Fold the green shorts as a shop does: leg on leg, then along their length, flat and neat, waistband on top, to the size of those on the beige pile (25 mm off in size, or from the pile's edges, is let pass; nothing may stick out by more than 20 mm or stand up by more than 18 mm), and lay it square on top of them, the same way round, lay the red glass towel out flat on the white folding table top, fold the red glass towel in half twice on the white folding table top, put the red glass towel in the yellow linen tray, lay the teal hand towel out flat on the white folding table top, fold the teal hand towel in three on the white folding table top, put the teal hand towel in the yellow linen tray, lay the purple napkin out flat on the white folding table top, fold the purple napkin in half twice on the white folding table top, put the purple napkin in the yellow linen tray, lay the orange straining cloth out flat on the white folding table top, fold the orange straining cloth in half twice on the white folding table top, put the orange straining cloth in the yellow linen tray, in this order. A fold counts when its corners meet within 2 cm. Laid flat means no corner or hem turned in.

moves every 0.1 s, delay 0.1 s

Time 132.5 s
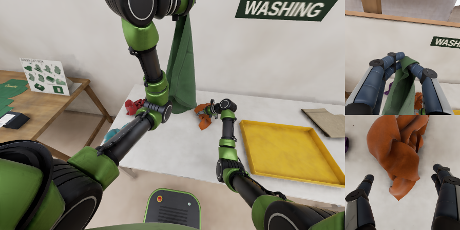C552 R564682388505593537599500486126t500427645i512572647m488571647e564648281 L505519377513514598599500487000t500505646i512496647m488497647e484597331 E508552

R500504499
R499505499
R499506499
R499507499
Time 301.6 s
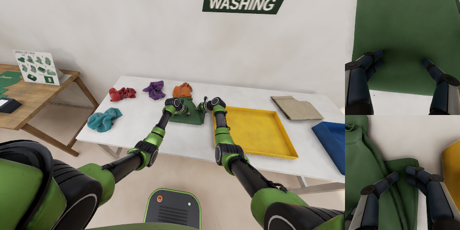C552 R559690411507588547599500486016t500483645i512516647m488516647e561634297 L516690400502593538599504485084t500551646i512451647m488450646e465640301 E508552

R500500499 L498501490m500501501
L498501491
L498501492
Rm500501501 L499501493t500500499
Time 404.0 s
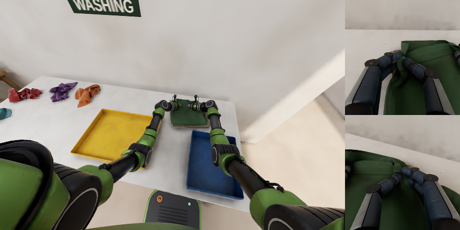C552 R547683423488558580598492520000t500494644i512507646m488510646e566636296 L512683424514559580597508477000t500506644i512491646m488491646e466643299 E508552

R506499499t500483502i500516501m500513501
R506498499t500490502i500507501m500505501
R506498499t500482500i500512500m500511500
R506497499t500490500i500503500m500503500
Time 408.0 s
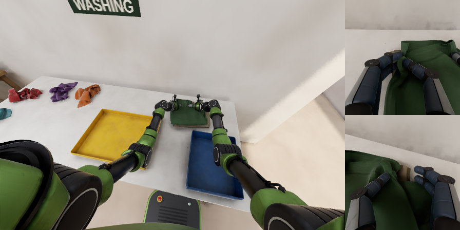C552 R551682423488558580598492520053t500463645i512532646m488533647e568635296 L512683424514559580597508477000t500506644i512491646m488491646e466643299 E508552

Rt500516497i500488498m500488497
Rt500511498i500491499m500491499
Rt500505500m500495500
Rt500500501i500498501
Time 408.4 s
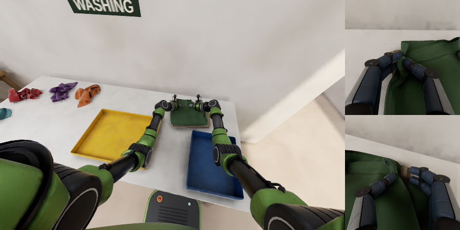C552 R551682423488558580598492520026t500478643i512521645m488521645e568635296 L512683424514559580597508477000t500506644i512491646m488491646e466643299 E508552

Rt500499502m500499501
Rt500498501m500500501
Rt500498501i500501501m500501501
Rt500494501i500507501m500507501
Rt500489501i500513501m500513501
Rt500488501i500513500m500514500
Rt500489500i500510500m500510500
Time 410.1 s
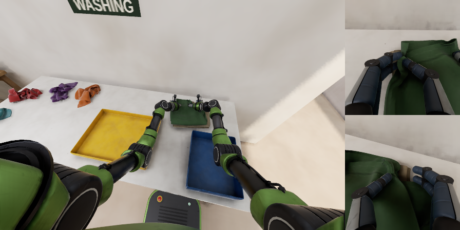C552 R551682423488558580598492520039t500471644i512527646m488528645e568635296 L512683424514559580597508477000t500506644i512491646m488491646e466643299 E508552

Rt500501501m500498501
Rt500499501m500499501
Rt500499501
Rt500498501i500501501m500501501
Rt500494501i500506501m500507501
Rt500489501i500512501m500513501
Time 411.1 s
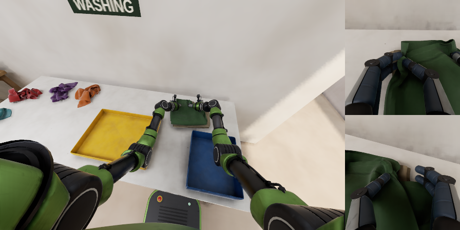C552 R551682423488558580598492520056t500463645i512536647m488536647e568635296 L512683424514559580597508477000t500506644i512491646m488491646e466643299 E508552

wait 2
Rt500499500i500499500m500499500
Rt500506500i500495500m500495500
Rt500512499i500491499m500491499
Rt500516497i500489498m500489498
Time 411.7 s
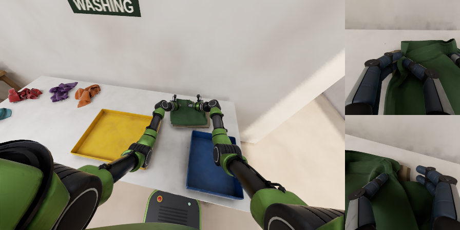C552 R551682423488558580598492520060t500459645i512536647m488537647e568635296 L512683424514559580597508477000t500506644i512491646m488491646e466643299 E508552

Rt500511499
Ri500494500m500494500
hold
Rt500500501
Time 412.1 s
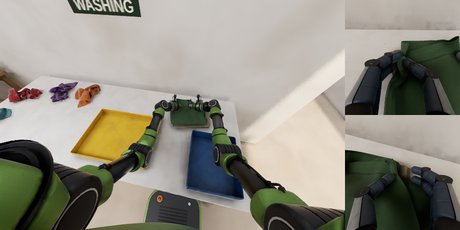C552 R551682423488558580598492520035t500474644i512526645m488526645e568635296 L512683424514559580597508477000t500506644i512491646m488491646e466643299 E508552

hold
R500496499
R500492499
R502485499t500499501i500501501m500501501
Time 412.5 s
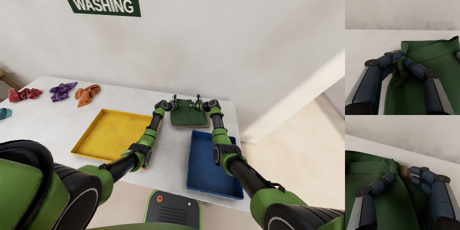C552 R551681423488558580598492520034t500473645i512524646m488524646e568635296 L512683424514559580597508477000t500506644i512491646m488491646e466643299 E508552

R504478498498501500500t500495501i500506501m500505501
R508474496495503501500t500493501i500508501m500508501
R511474492491505501500t500493500i500509500m500508500
R515478488488507502500t500497500i500504500m500504500
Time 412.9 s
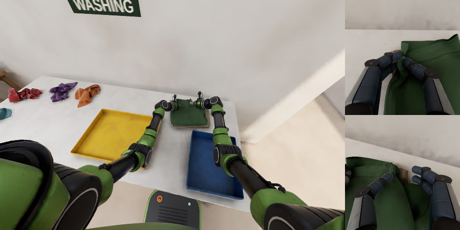C552 R553674423490561578598493519044t500469646i512529647m488529647e568636296 L512683424514559580597508477000t500506644i512491646m488491646e466643299 E508552

R518482485487507502500
R518487484489506501500t500502500i500499500m500499500
R515491486492504501500
R510495490494503500500t500501500i500499500
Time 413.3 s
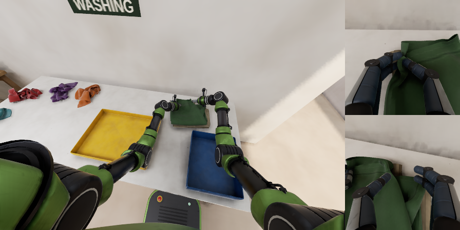C552 R559669418494572570599497512048t500467646i512532647m488532647e569636295 L512683424514559580597508477000t500506644i512491646m488491646e466643299 E508552

hold
hold
R500499499500500500500
R500499499
hold
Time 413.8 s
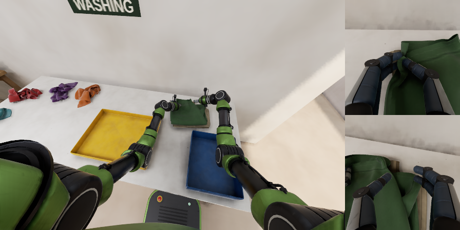C552 R561668416495574567599497510047t500468646i512531647m488531647e570636295 L512683424514559580597508477000t500506644i512491646m488491646e466643299 E508552

R498499499
R493499501501499500500
R486500503t500501500i500499500m500499500
R480501505502499501500
R476502506502498501500t500503500i500498500m500498500
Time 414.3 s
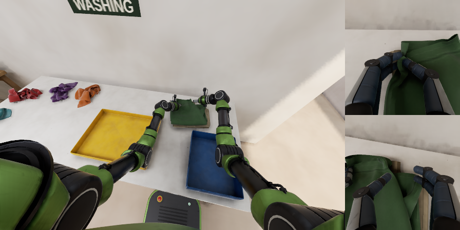C552 R559668417495574567599497511047t500468646i512531647m488531647e569636295 L512683424514559580597508477000t500506644i512491646m488491646e466643299 E508552

R475503508503498500500t500508498i500494499m500494499
R476505510503497500500t500503499i500498499m500498499
R477507512504497500500t500509498i500493499m500493499
R481511513504497501500t500497501i500501501m500501501
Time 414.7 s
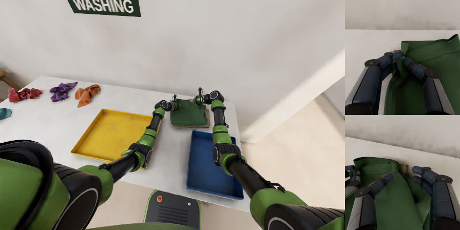C552 R551670420493572569599497513037t500473645i512528646m488527646e566635297 L512683424514559580597508477000t500506644i512491646m488491646e466643299 E508552

R486515514t500497501i500501501m500501501
R491518515
R495520515
R498519513
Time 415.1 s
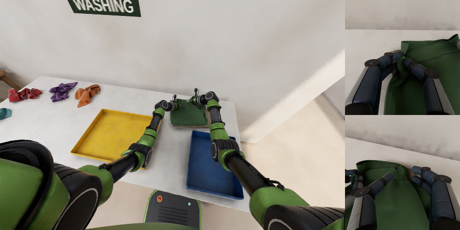C552 R545675425490569571599498515039t500471645i512528647m488527647e565631301 L512683424514559580597508477000t500506644i512491646m488491646e466643299 E508552

R499516509
R500511505
hold
hold
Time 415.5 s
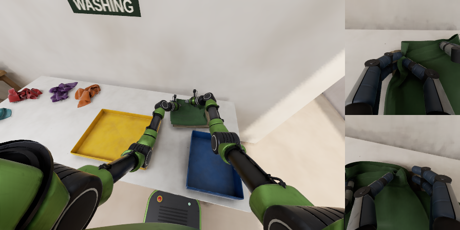C552 R545681429490569571599498515040t500471645i512528647m488528647e565625307 L512683424514559580597508477000t500506644i512491646m488491646e466643299 E508552

hold
hold
R500501499
R500503498
R500506498
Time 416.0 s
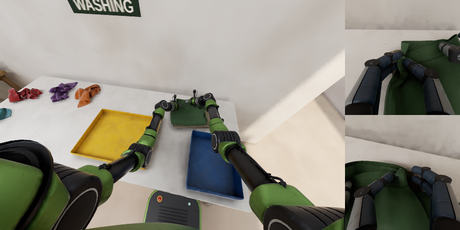C552 R545682430490569571599498515040t500471645i512528647m488528647e565624307 L512683424514559580597508477000t500506644i512491646m488491646e466643299 E508552

R500508497
R499507497
R499506497
hold
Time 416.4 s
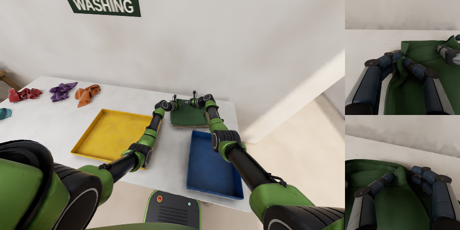C552 R545684430491569572599498515040t500471645i512528647m488528647e565623308 L512683424514559580597508477000t500506644i512491646m488491646e466643299 E508552

hold
R500504497499500500500
hold
Rm500501500
Rt500504500i500496500m500496500
Rt500505500i500495500
Rt500505500i500495500
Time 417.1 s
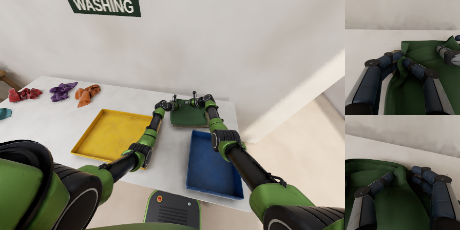C552 R545684430491569572599497515039t500471645i512527647m488528646e565623309 L512683424514559580597508477000t500506644i512491646m488491646e466643299 E508552

Rt500505500i500495500m500496500
Rt500505500i500495500m500495500
Rt500505500i500495500
Rt500505500i500495500m500500501
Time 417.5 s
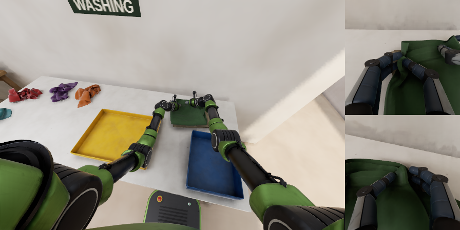C552 R545684430491569572599497515031t500476646i512521647m488527646e565623309 L512683424514559580597508477000t500506644i512491646m488491646e466643299 E508552

Rt500506500i500495500m500501500
Rt500506500i500495500m500501500
Rt500506500i500495500
Rt500507499i500495500
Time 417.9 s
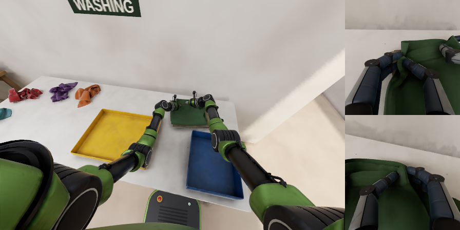C552 R545684430491569572599497515024t500481646i512516647m488528646e565623309 L512683424514559580597508477000t500506644i512491646m488491646e466643299 E508552

Rt500507499i500495500
Rt500507499i500494500
Rt500506499i500494499
Rt500506499i500494499
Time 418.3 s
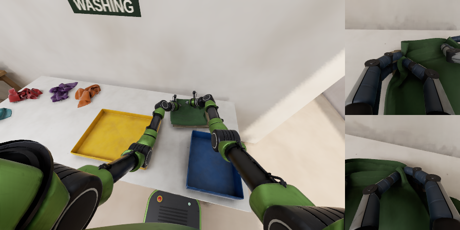C552 R545684430491569572599497515016t500486646i512511647m488528646e565623309 L512683424514559580597508477000t500506644i512491646m488491646e466643299 E508552

Rt500506499i500494499
Ri500495500
Rt500501499i500495500
Ri500494499
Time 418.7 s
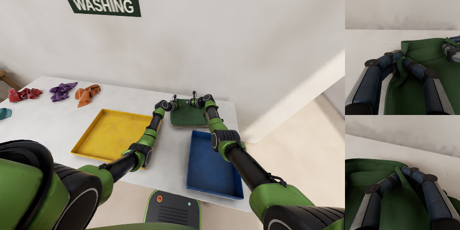C552 R545684430491569572599497515011t500489646i512506647m488528646e565623309 L512683424514559580597508477000t500506644i512491646m488491646e466643299 E508552

Rt500509496i500494497m500495499
Rt500521490i500486492m500486496
Rt500531482i500478487m500477493
Rt500531480i500476485m500475492
Ri500475485 Lt500485493i500512495m500512495
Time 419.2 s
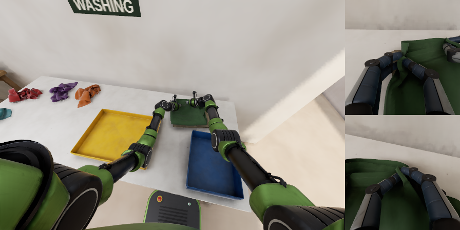C552 R544685430491569572599497516002t500493644i512505647m488520644e565623309 L512683424514559580597508477000t500507644i512491646m488491646e466643299 E508552

Rt500527483i500473485m500489497 Lt500482490i500514493m500515493
Lt500479488i500517492m500517492
Lt500476486i500519491m500519491
Rt500527483m500490496 Lt500474483i500521489m500521489
Lt500473482i500522488m500522488
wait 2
R501497497502499499500 L499496498
R500490496503498498500 L499492497499500500500
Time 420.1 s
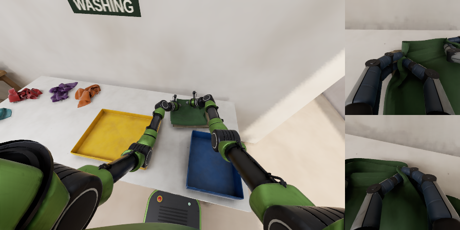C552 R544685430490569572599498516000t500496643i512506647m488512642e565623308 L512683424514559580597508477000t500506644i512492645m488492645e466643299 E508552

R501482494506497497500 L498485496498499501500
R501475492508496497500i500472484 L498480495497499501500
R502471490508496497500m500490496 L498476493
R501469489507497498500 L497476492500500500500
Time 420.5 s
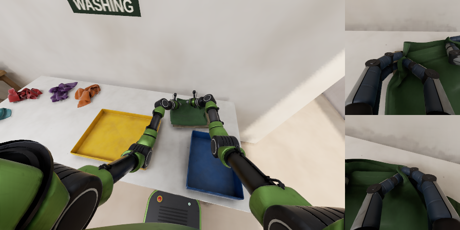C552 R544679428489564576598494519000t500496643i512506647m488512642e564629303 L512679422513561578597508477000t500506644i512492645m488492645e466644298 E508552

R501469490505498499500 L497476492
R501470490504499500500 L497476492502500500500
R502471489503500500500 L498476490503500500500
R502471488503500500500 L498476489503500500500
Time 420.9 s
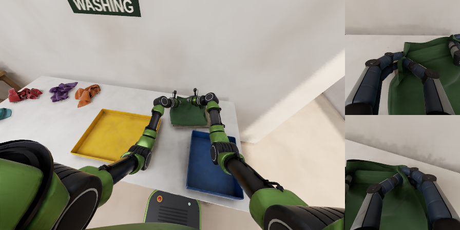C552 R544668425488560579597492521000t500496643i512506647m488511642e565634298 L512670420513560579597508477000t500506644i512492645m488492645e465645297 E508552

R502472486503500500500 L498476488503500500500
R502471486503500500500 L498475488503500499500
R502472486503500500500 L498476487503501499500
R502472485503500500500 L498475486503501499500
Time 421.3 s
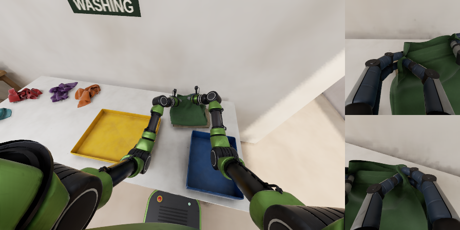C552 R544659420488557581597491521000t500496643i512506647m488511642e565638293 L511662416514557581597509477000t500506644i512492645m488492645e465647293 E508552

R502473484503500500500 L499475486503500500500
R502473484503499500500 L499475485503500500500
R501477486503499500500 L499478487
R501482488 L499483490502500500500
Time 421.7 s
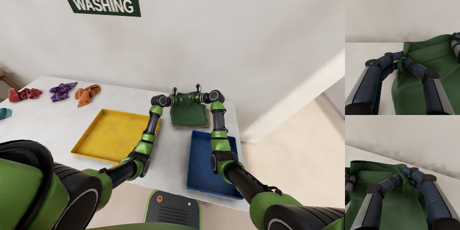C552 R544650415487555583597491521000t500496643i512506647m488511642e565641289 L512654411515554583597509476000t500506644i512492645m488492645e464649290 E508552

L499490494
R501495496
hold
hold
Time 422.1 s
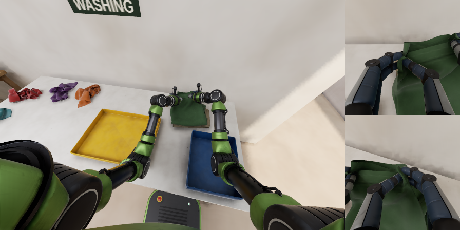C552 R544647413486553583597491522000t500496643i512506647m488511642e565642288 L512651410516553583597509476000t500506644i512492645m488492645e464649289 E508552

hold
R501492496501500500500 L499493496
R500485492502500500500 L500487493501499500500
R500475488503500501500 L500478490502499500500
R500467486503500501500 L501472488503500499500
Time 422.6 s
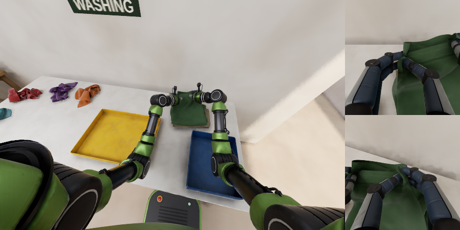C552 R544644412486553584597491522000t500496643i512506647m488511642e565642287 L512649408515553584597509477000t500506644i512492645m488492645e464649288 E508552

R501462486503500501500 L501467488504500499500
R500460487504500500500 L501466490504500499500
R500460489504500500500 L501465493
R500460491504500500500 L500464495503500499500t500476485i500519490m500519490
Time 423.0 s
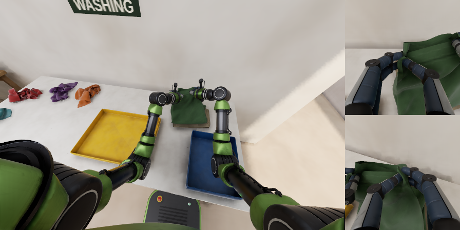C552 R544632408486549586597491521000t500496643i512506647m488512642e565643287 L512638405516549586597509477000t500506643i512492645m488492645e465650288 E508552

R500459494504500501500 L500463497504500499500t500480489i500516493m500516493
R500459496504500501500 L500462499504500499500t500486493i500511495m500511495
R501460500504500501500 L500462502504499499500t500488494i500509496m500509496
R501461504505500501500t500524485i500473486m500492497 L500462506505499499500
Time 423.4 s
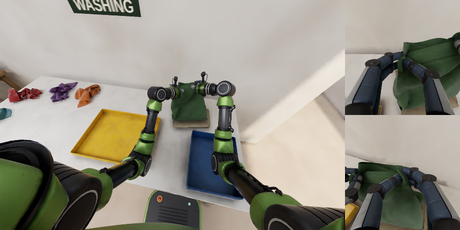C552 R544618406485545588597491521000t500497643i512506647m488512643e565641289 L513625405516545588597509477000t500507644i512492646m488492646e466648291 E508552

R501462508505500500500t500519489i500478489m500496499 L500463510505500500500t500488494
R501462511505500500500t500514493i500482492m500501500 L500463514505500500500
R501462513505500500500t500512495i500484493m500502501 L500464516505500499500
R502463515505500501500t500513494i500483492m500501500 L500465517505500499500
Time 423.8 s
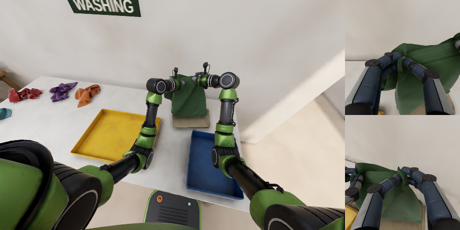C552 R544605409485540591597490520000t500496643i512506648m488513643e566637295 L513612409516540590597510478000t500507644i512491646m488491646e468644298 E508552

R502463516504500501500t500517491i500480490m500497499 L500465518505500499500t500486493i500511495m500511495
R502464516504500501500t500520488i500477488m500493497 L500465518504500499500t500483491i500513494m500513494
R502464516504500501500t500522486i500474486m500491496 L500464518504500499500t500480490i500516493m500516493
R502464516504501500500t500525484i500472485m500489496 L500465518t500478487i500518491m500518491
